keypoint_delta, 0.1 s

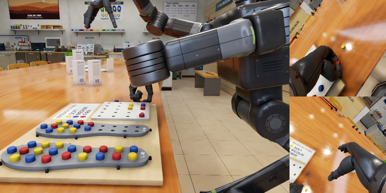R -180 -93 902, 0 100 0, -100 0 6, 96, tips 15 -12 123, 21 106 124, 4 106 125, -13 107 122, -28 104 102. L -15 226 844, 0 100 -1, 89 -1 -45, 5, tips 18 -32 106, 18 -60 108, 7 -44 72, -10 -40 65, -22 -39 58. Camera 230, 0 22 97, 100 -1 0

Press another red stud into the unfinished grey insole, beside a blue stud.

R500500500500500500500500500 L500500500495500502504500497t501495498i501505498m500500497r500500497l501499498
